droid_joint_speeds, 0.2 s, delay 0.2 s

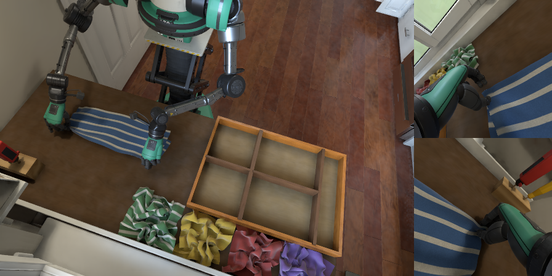R joints 17 48 -23 94 34 -52 24, 525 -335 755, 0 -1 -100, 100 0 0, 0, tips 15 37 124, 21 48 125, 4 46 124, -12 47 122, -28 88 110. L joints 35 22 -48 91 9 -70 48, 546 79 765, -1 0 -100, -100 0 1, 30, tips 15 -24 124, 23 -70 125, 6 -69 125, -10 -40 66, -21 -39 59. Torso joints 266. Base. Camera 901 366 1764, -47 -8 -88, -30 95 7

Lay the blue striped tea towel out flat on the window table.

[0.00, 0.00, 0.00, 0.00, 0.00, 0.00, 0.00, 1.00, 0.000, 0.000, 0.000, 0.000, 0.000, 0.000, 0.000, 0.000, 0.000, 0.000, 0.000, 0.000, 0.000, 0.000, 0.000, 0.03, 0.01, 0.04, 0.11, 0.04, -0.12, -0.03, 0.68, 0.000, 0.000, 0.000, 0.000, 0.000, 0.000, 0.000, 0.000, 0.000, 0.000, 0.000, 0.000, 0.000, 0.000, 0.000, 0.000, 0.000, 0.000, 0.00]
